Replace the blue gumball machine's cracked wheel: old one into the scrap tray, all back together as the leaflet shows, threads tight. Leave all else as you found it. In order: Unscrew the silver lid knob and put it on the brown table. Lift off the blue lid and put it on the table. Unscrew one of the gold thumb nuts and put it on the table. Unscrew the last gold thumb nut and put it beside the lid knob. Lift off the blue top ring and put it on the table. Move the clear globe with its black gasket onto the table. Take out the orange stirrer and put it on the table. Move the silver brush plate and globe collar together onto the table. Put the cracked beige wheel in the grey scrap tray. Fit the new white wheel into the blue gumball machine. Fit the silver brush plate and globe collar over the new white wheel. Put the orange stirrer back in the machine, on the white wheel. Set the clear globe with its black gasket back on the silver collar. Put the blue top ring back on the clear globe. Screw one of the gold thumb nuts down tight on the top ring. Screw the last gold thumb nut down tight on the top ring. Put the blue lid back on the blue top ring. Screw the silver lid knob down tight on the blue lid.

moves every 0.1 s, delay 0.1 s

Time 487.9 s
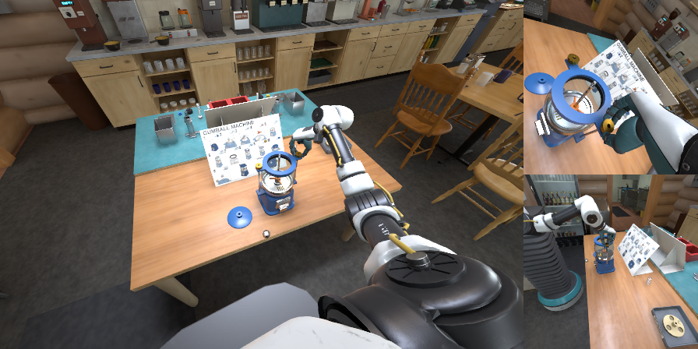C548 R539636399500600500423500564017t513531624i525563626m506563626r490543556l478542551e565604307 E475548

R499499496500557500500
R499499496500555500500t506518494i497486495
R499499497500544499500
R499499497500529499500
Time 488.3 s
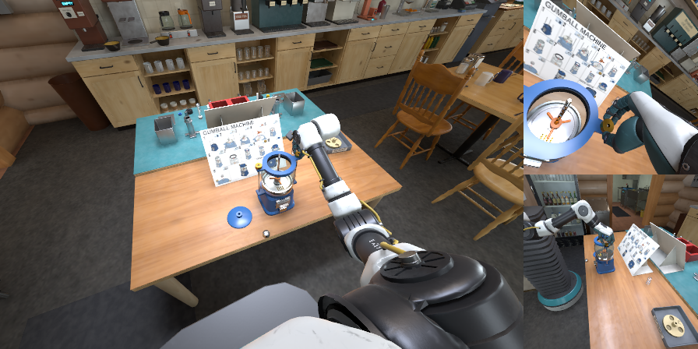C548 R539636399499600500486500599017t513531624i525564626m506563626r490543556l478542551e557614300 E475548

R500499497500514499500
R500499497t509518494i497487496m500489495
hold
hold
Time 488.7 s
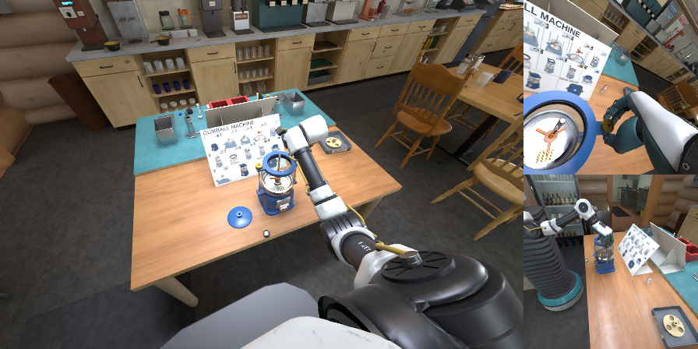C548 R539636399499600500511500599017t512531624i525563626m506563626r490543556l478542551e551615300 E475548

R500499497499517500500
R500499497499534500500t510518494m499488495
R499499497499544500500
R499498497500544499500
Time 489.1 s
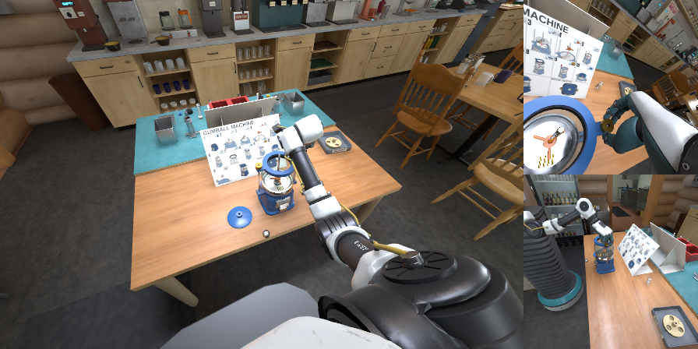C548 R539636399499600500530500595017t512531624i525563626m507563626r490543556l478542551e546616301 E475548

R499499497500535499500
R499499497500524499500t513519494i496486495m499490496
R501499497499513499500
hold
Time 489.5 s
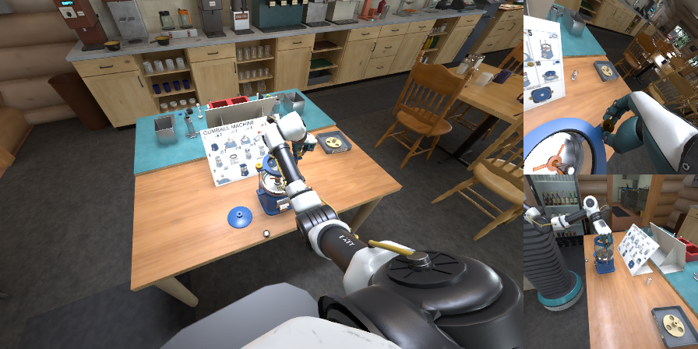C548 R539636399499600501569500572017t513531624i525562626m506563625r490543556l478542551e535613304 E475548

hold
hold
R501498496500518500500
R501498497500535500500
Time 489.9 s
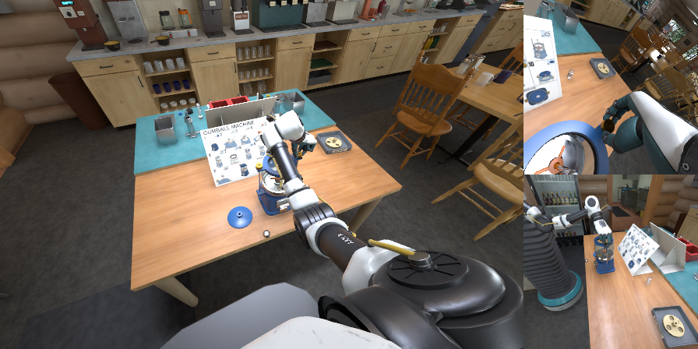C548 R539636399500600500572500569017t514531624i525562626m506563625r490543556l478542551e534612305 E475548

R501498497499545500500
R501498496499544499500
R500498497500535499500
R500498499500524499500
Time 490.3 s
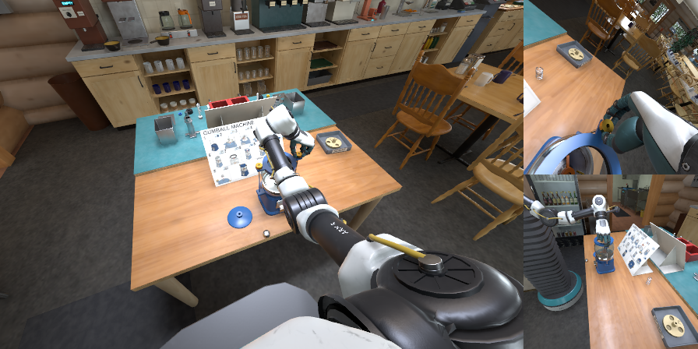C548 R539636399499600500596501527017t514530624i524563626m506561625r490543556l478542551e526603313 E475548

R501498499500513500500t513520493m500495498
hold
hold
hold
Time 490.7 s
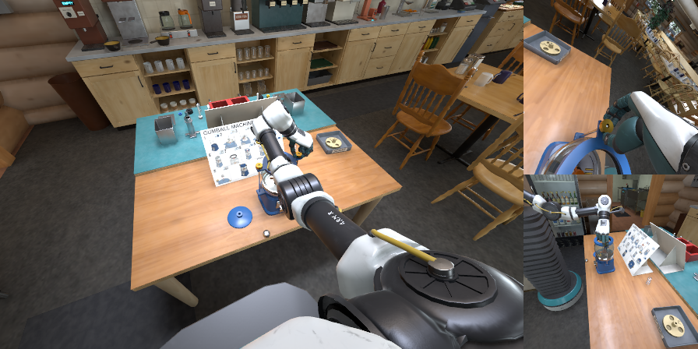C548 R539636399500600500600500506017t511530624i525563626m506560625r490543556l478542551e524597317 E475548

R500498498500500500500t507511498i498493498m500497499
R500498499500497500500t500501500i500499500m500499500
R500499499500483500500t500498500i500502500m500502500
R499499499500467500500t501496500i500504500m500505500
R499499498500455500500t503492500i500510499m500511500r500499502l500499501
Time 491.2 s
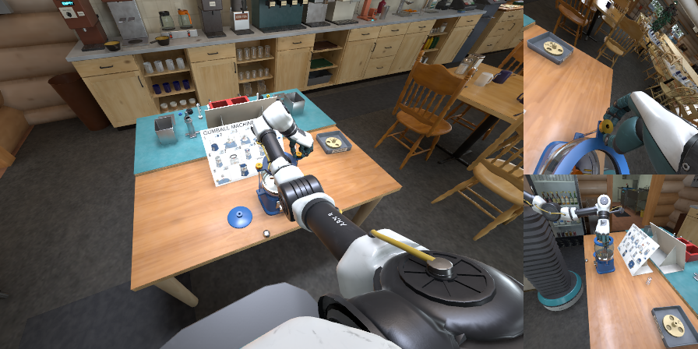C548 R539636399499600500599501514019t510528624i525564626m506560625r490543556l478542551e524599316 E475548

R499498498500448500500t503492500i499508499m500512500r500497503l501498505
R499498498500444500500t503496500m500508500r500498506l500499503
R500497498501442500500t502500500i499501500m501502500r500499504l501499506
R500498499501442500500l500499504
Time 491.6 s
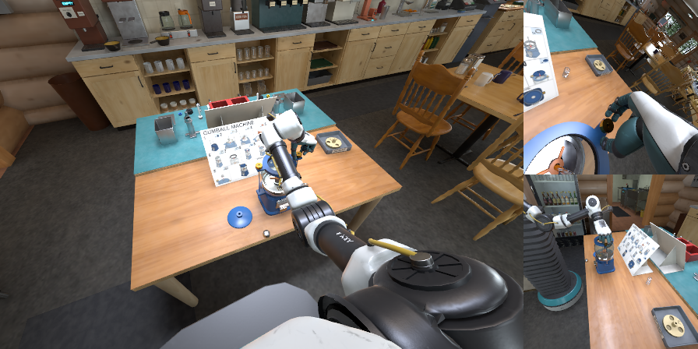C548 R539637399500600499569501572037t513520624i524572625m506572625r490540559l478540554e535612305 E475548

R499498499501442500500t501501500i500499500r500500502
R499498499500443501500i500499500r500500502l500499502
R499498498500443501500r500500502
R499498499500443501500r500500502l501500501
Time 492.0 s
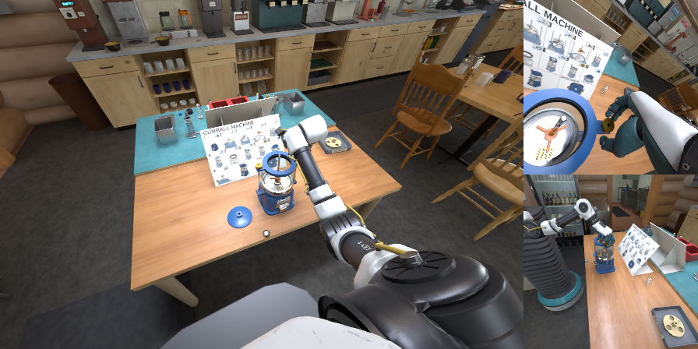C547 R539637399501600499499501600035t515522624i524572625m507571625r490540563l478539558e553615301 E475548

R499498499500444501500r500500502
R499497499500451501500r500500502
R499496498500463502500
R499497498500477502500
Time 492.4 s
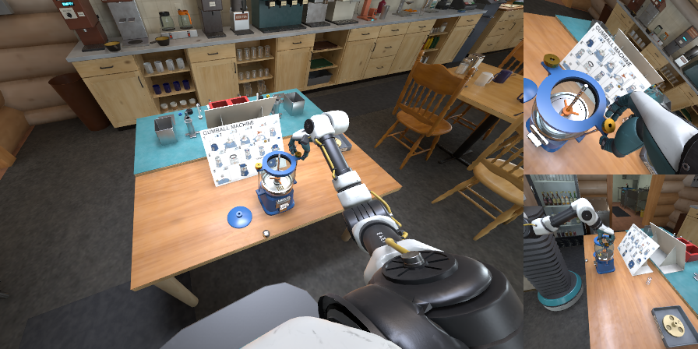C548 R538637399501600500433501574035t515522624i524572625m507571625r490540565l479539559e564607305 E475548

R500497498500490501500
hold
hold
R499498499500500500500
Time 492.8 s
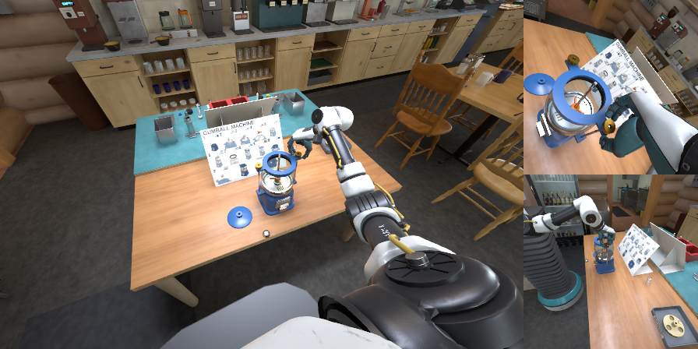C548 R539636399500600500419500559035t515522624i524572625m507571625r490540566l479539559e565603308 E475548

hold
R499498499
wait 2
R500499498
R501499499
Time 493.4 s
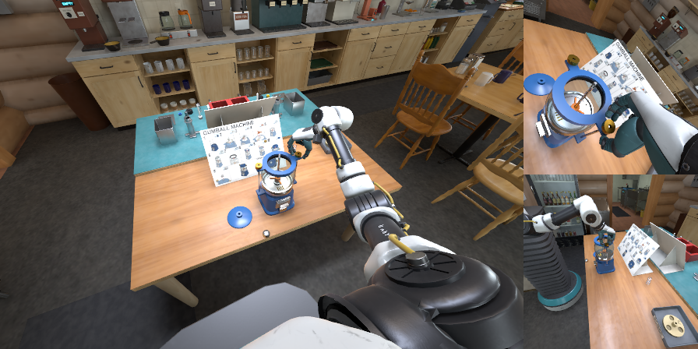C548 R538636399500600500419500559035t515522624i524572625m507571625r490540566l479539559e565603308 E475548

hold
hold
hold
R499498499t500504500i500496500m500496500
R499498499500501500500m500497500
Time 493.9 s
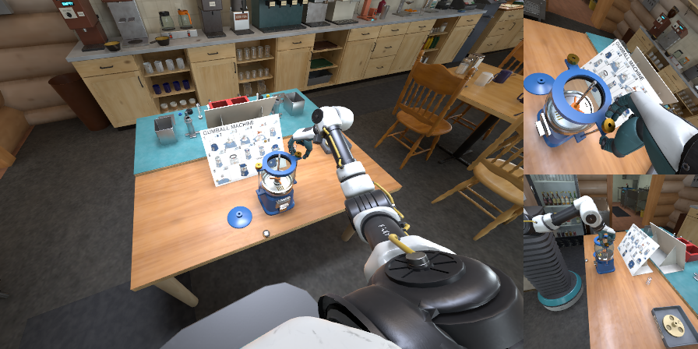C548 R539637399500600500419500559035t515522624i524572625m507571625r490540566l479539559e565603309 E475548

R499498499500502500500t501506499i500498500r500500499l500500499
R499498498500502500500t500503500i500496500m500497500r500500501l500500501
R499498498500502500500t500503500i500496500m500496500
R500498499500502500500i500496500r500500501l500500501
